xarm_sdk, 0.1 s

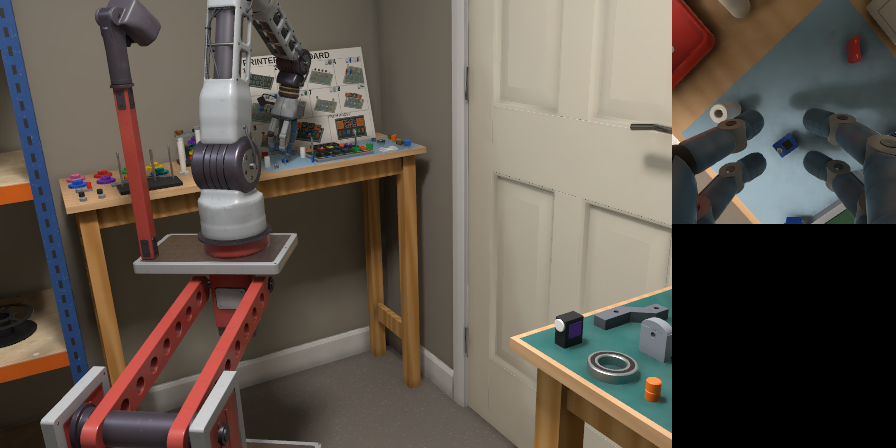R 724 -22 894, -8 22 -97, 99 -8 -10, 28, tips 18 -22 146, 18 22 147, -18 23 147, -18 -22 146. Base. Camera -1076 -506 1272, 93 17 -32, 16 -98 -6
arm.set_servo_cartesian([723.8, -22.4, 893.9, -174.2, -12.3, 83.9])
arm.set_gripper_position(187)
arm.move_thumb(18.4, -21.7, 146.3)
arm.move_index(18.4, 22.0, 146.9)
arm.move_middle(-18.4, 22.7, 147.0)
arm.move_ring(-18.4, -22.3, 146.4)
base.move(0.0, 0.0, 0.0)

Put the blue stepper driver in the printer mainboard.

arm.set_servo_cartesian([721.2, -22.2, 893.3, -174.6, -14.6, 92.7])
arm.set_gripper_position(188)
arm.move_thumb(18.4, -21.8, 146.3)
arm.move_index(18.4, 21.7, 146.8)
arm.move_middle(-18.4, 22.6, 147.1)
arm.move_ring(-18.4, -22.8, 147.1)
